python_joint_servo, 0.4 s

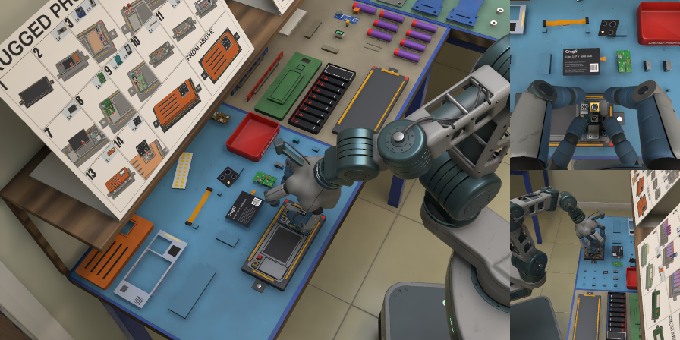R joints 43 -78 -18 131 37 44 163, 503 -80 78, 45 -21 -87, -85 -39 -35, 42, tips 0 -30 157, 30 0 158, 0 30 158, -30 0 158. Torso joints 428. Base. Camera 434 551 1061, 12 -58 -81, -99 -10 -8
arm.servo_j([0.743, -1.357, -0.318, 2.291, 0.650, 0.774, 2.847])
arm.gripper.move(0.042)
arm.move_thumb(0.000, -0.030, 0.157)
arm.move_index(0.030, 0.000, 0.158)
arm.move_middle(0.000, 0.030, 0.158)
arm.move_ring(-0.030, 0.000, 0.158)
torso.move(0.428)
base.move(0.000, 0.000, 0.000)

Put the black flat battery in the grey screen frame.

arm.servo_j([0.754, -1.163, -0.132, 2.080, 0.529, 0.752, 2.735])
arm.gripper.move(0.099)
arm.move_thumb(0.000, -0.059, 0.157)
arm.move_index(0.059, 0.000, 0.158)
arm.move_middle(0.000, 0.059, 0.158)
arm.move_ring(-0.059, 0.000, 0.158)
